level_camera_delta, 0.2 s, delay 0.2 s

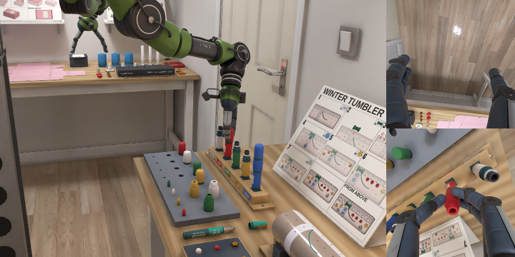R 115 419 1153, 0 100 0, 18 0 98, 13, tips 0 -16 144, 12 10 144, -12 19 146. L -472 280 1875, 0 100 0, -93 0 -36, 126, tips 0 75 145, 12 -74 147, -12 -74 147. Base. Camera 519, 1 33 94, 100 -2 0

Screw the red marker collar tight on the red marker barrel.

R501500500500501500499t500499500i500501500 L500500500500500500500 B500500500
